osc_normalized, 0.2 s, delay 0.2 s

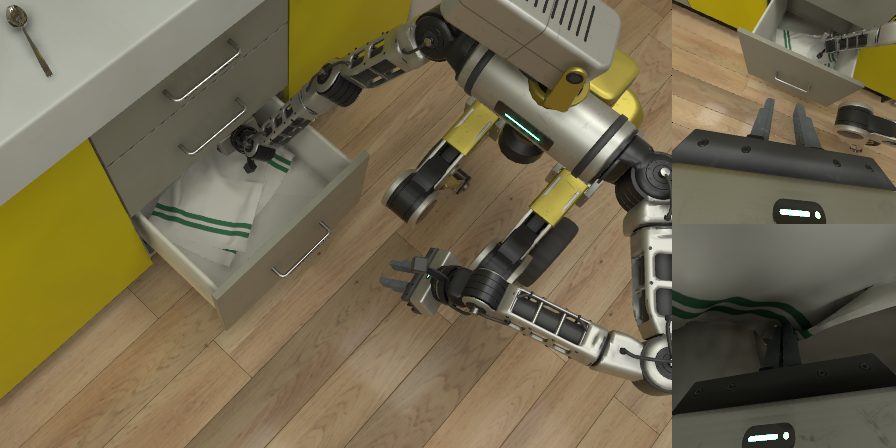R 271 -660 187, -6 -85 -52, 100 -7 0, 2. L 398 -12 560, 14 -70 -70, -98 -20 0, 28. Camera 829 137 1765, -33 -22 -92, -68 73 6

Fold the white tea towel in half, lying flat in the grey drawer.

[0.000, 0.003, -0.006, 0.008, -0.002, -0.001, 0.67, 0.000, 0.000, 0.000, 0.000, 0.000, 0.000, 0.49]
